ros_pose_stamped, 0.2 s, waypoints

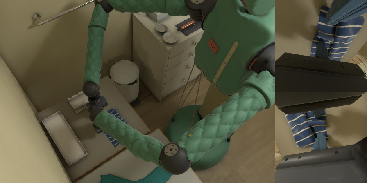R 698 -229 829, 3 41 -91, 100 1 3, 0. L 700 -153 814, -18 0 -98, -98 0 18, 0. Base. Camera 908 455 2224, -29 -44 -85, -84 55 0
right_pose: {position: {x: 0.6981, y: -0.2294, z: 0.8290}, orientation: {x: -0.687, y: -0.696, z: -0.157, w: 0.136}}
right_gripper: {position: 0.0000}
left_pose: {position: {x: 0.7002, y: -0.1533, z: 0.8144}, orientation: {x: 0.706, y: -0.703, z: -0.064, w: 0.064}}
left_gripper: {position: 0.0000}
base: {forward: 0.0000, left: 0.0000, turn_left: 0.000}

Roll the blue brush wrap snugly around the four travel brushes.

right_pose: {position: {x: 0.6978, y: -0.2279, z: 0.8223}, orientation: {x: -0.687, y: -0.696, z: -0.158, w: 0.136}}
right_gripper: {position: 0.0045}
left_pose: {position: {x: 0.7006, y: -0.1529, z: 0.8119}, orientation: {x: 0.706, y: -0.703, z: -0.063, w: 0.063}}
base: {forward: 0.0000, left: 0.0001, turn_left: 0.000}
